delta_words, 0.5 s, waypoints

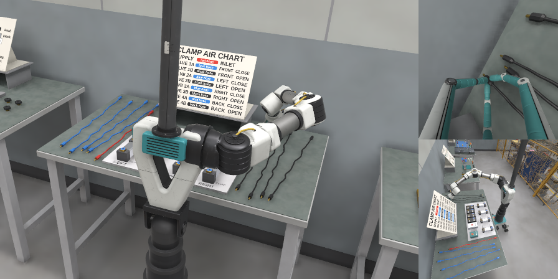R 388 928 1855, 28 68 67, -27 73 -63, 7, tips 0 -7 196, 11 4 198, -10 3 198. Base. Camera 1803, 2 48 87, 100 -5 0

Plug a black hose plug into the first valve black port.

R left 3 up 17 near 5 tipaway 0 close 7t500503499i480496493m520496492
